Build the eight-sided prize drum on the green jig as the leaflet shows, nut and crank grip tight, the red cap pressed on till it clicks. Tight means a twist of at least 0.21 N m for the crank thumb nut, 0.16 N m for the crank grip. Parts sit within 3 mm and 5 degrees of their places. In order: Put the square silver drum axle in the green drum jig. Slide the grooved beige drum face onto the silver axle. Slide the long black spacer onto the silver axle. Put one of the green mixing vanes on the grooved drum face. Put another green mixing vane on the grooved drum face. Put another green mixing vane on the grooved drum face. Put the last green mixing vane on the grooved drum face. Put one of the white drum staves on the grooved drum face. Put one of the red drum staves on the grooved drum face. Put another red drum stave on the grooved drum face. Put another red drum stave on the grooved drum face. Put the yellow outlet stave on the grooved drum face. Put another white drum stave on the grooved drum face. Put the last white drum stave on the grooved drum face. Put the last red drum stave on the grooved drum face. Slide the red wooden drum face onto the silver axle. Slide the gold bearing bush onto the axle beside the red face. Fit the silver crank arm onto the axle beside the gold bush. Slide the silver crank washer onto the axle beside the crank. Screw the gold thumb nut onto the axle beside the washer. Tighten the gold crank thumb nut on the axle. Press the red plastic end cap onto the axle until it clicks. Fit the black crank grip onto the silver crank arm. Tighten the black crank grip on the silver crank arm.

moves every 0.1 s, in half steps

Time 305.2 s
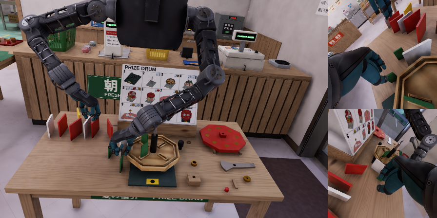C528 R429638473500600500599500490020t515530624i523564625m506564625r490540566e349559535 L472655437501600500600499490020t515471624i524435625m506436625r490460566e560584488

L500522500
L499534502
L497538501
L499534502
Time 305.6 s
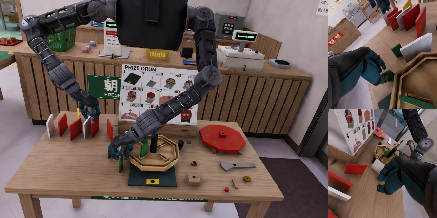C528 R429638473500600500599500490020t515530624i523564625m506564625r490540566e349559535 L472661437501600500600499490020t515471624i524435625m506436625r490460566e557586489

L500526500
L501516498
hold
hold
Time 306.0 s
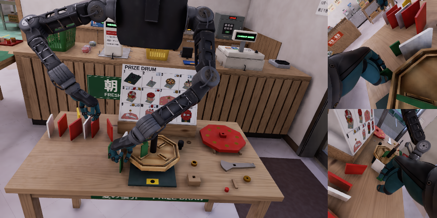C528 R429638473500600500599500490020t515530624i523564625m506564625r490540566e349559535 L472665437501600500600499490020t515471624i524435625m506436625r490460566e555587490

Lt500494500i500504500m500505500
hold
Li500504500m500505500
Lt500495500i500505500m500505500
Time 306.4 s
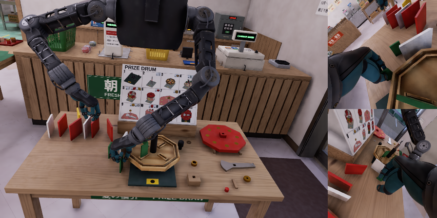C528 R429638473500600500599500490020t515530624i523564625m506564625r490540566e349559535 L472665437501600500600499490010t515465624i524439625m506441625r490460566e555587490

Lt500496500m500505500
Lt500495500i500505500m500505500
Li500505500m500505500
Lt500499499i500502500m500501499
